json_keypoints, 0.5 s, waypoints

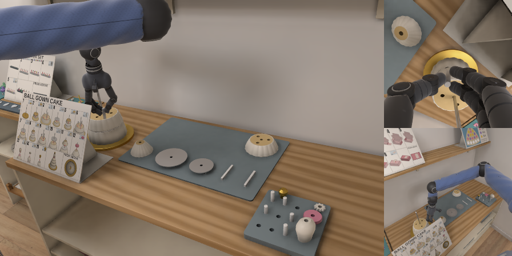R 724 -81 199, 9 15 -98, -59 80 7, 5, tips 0 -15 177, 15 12 178, -15 13 178. Base. Camera -150 -1113 788, 72 49 -49, 52 -85 -10
{"arm": {"points": [712.2, -99.4, 316.8, 730.8, -91.3, 197.9, 716.3, -71.6, 199.5], "thumb": [0.0, -14.8, 176.8], "index": [15.2, 11.7, 177.7], "middle": [-15.2, 12.7, 178.3]}, "base": [0.0, 0.0, 0.000]}

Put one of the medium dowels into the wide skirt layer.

{"arm": {"points": [734.8, -7.6, 309.5, 753.6, 1.7, 190.8, 741.4, 20.1, 192.4], "thumb": [0.0, -12.7, 175.5], "index": [15.2, 11.9, 177.7], "middle": [-15.2, 10.6, 177.5]}, "base": [0.0, 0.0, -0.001]}
